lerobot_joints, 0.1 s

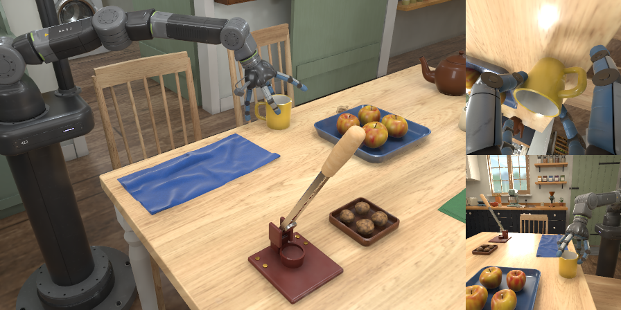R joints -74 76 -63 38 -111 -59 72, 465 656 73, 26 39 -88, -83 56 0, 70, tips 0 -45 146, 97 0 141, 0 41 146, -97 0 141. Camera 1381 -106 603, -72 47 -51, 56 82 -4
{"j1.pos": -73.7, "j2.pos": 76.1, "j3.pos": -63.3, "j4.pos": 38.1, "j5.pos": -110.8, "j6.pos": -58.5, "j7.pos": 71.7, "grip.pos": 47, "thumb_x.pos": 0.0, "thumb_y.pos": -45.0, "thumb_z.pos": 146.3, "index_x.pos": 97.4, "index_y.pos": -0.1, "index_z.pos": 141.4, "middle_x.pos": 0.3, "middle_y.pos": 40.8, "middle_z.pos": 146.0, "ring_x.pos": -97.4, "ring_y.pos": 0.0, "ring_z.pos": 141.3}

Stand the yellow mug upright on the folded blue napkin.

{"j1.pos": -73.8, "j2.pos": 74.9, "j3.pos": -63.8, "j4.pos": 38.0, "j5.pos": -111.2, "j6.pos": -59.8, "j7.pos": 72.0, "grip.pos": 37, "thumb_x.pos": 0.0, "thumb_y.pos": -21.8, "thumb_z.pos": 139.4, "index_x.pos": 92.1, "index_y.pos": -0.1, "index_z.pos": 144.3, "middle_x.pos": 0.3, "middle_y.pos": 8.8, "middle_z.pos": 134.0, "ring_x.pos": -92.2, "ring_y.pos": 0.0, "ring_z.pos": 144.2}
